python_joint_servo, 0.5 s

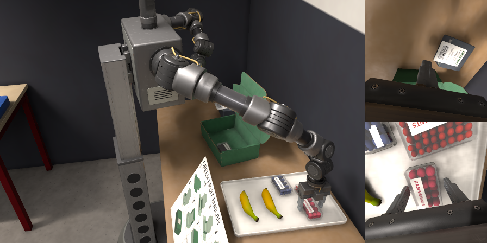R joints 69 40 -120 49 -45 14 27, 536 -509 805, 0 0 -100, 99 -14 0, 76. L joints 82 41 -117 135 -70 -38 90, 369 269 952, 21 0 -98, 98 0 21, 0. Torso joints 881. Base. Camera -151 -1258 1835, 20 81 -55, 96 -27 -5
right.servo_j([1.205, 0.694, -2.102, 0.851, -0.788, 0.239, 0.473])
right.gripper.move(0.076)
left.servo_j([1.436, 0.711, -2.046, 2.347, -1.221, -0.668, 1.579])
left.gripper.move(0.000)
torso.move(0.881)
base.move(0.000, 0.000, 0.000)

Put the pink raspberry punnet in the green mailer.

right.servo_j([1.204, 0.694, -2.102, 0.850, -0.787, 0.240, 0.472])
right.gripper.move(0.053)
